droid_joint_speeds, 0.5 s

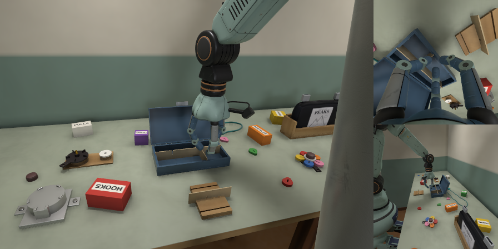R joints -13 5 120 -3 44 -96, 356 85 76, -1 1 -100, -35 94 1, 19, tips 0 -18 147, 16 8 146, -15 8 147. Torso joints 155. Base. Camera -95 313 386, 84 -31 -44, -33 -94 4

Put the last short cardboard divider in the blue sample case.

[-0.09, -0.14, 0.21, -0.04, -0.07, -0.57, 0.87, 0.000, 0.000, 0.000, 0.000, 0.000, 0.000, 0.000, 0.000, 0.000, 0.000, 0.000, 0.000, 0.000]
